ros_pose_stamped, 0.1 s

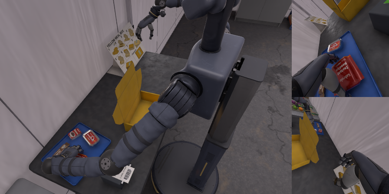R 501 -260 1151, -5 2 -100, 72 70 -2, 45, tips 15 17 124, 21 77 125, 4 77 125, -12 77 121, -28 79 109. L 499 489 785, 14 3 -99, -25 97 0, 96, tips 15 18 120, 21 -112 121, 4 -112 122, -12 -111 119, -28 -109 99. Base. Camera -77 636 1759, 38 -56 -73, -85 -53 -3
right_pose: {position: {x: 0.5012, y: -0.2598, z: 1.1508}, orientation: {x: -0.390, y: -0.920, z: -0.001, w: 0.026}}
right_gripper: {position: 0.0447}
right_thumb: {thumb_x: 0.0155, thumb_y: 0.0172, thumb_z: 0.1241}
right_index: {index_x: 0.0212, index_y: 0.0767, index_z: 0.1252}
right_middle: {middle_x: 0.0041, middle_y: 0.0769, middle_z: 0.1252}
right_ring: {ring_x: -0.0123, ring_y: 0.0771, ring_z: 0.1212}
right_little: {little_x: -0.0279, little_y: 0.0790, little_z: 0.1091}
left_pose: {position: {x: 0.4992, y: 0.4888, z: 0.7855}, orientation: {x: -0.126, y: 0.990, z: 0.009, w: 0.070}}
left_gripper: {position: 0.0960}
left_thumb: {thumb_x: 0.0147, thumb_y: 0.0183, thumb_z: 0.1197}
left_index: {index_x: 0.0211, index_y: -0.1116, index_z: 0.1209}
left_middle: {middle_x: 0.0039, middle_y: -0.1115, middle_z: 0.1220}
left_ring: {ring_x: -0.0123, ring_y: -0.1113, ring_z: 0.1189}
left_little: {little_x: -0.0285, little_y: -0.1088, little_z: 0.0993}
base: {forward: 0.0000, left: 0.0000, turn_left: 0.000}

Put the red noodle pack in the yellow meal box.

right_gripper: {position: 0.0446}
right_thumb: {thumb_x: 0.0156, thumb_y: 0.0177, thumb_z: 0.1240}
right_middle: {middle_x: 0.0042, middle_y: 0.0764, middle_z: 0.1251}
left_pose: {position: {x: 0.4991, y: 0.4889, z: 0.7855}, orientation: {x: -0.126, y: 0.990, z: 0.008, w: 0.070}}
left_thumb: {thumb_x: 0.0147, thumb_y: 0.0083, thumb_z: 0.1237}
left_index: {index_x: 0.0211, index_y: -0.1006, index_z: 0.1249}
left_middle: {middle_x: 0.0039, middle_y: -0.1005, middle_z: 0.1250}
left_ring: {ring_x: -0.0124, ring_y: -0.1003, ring_z: 0.1219}
left_little: {little_x: -0.0275, little_y: -0.0988, little_z: 0.1053}
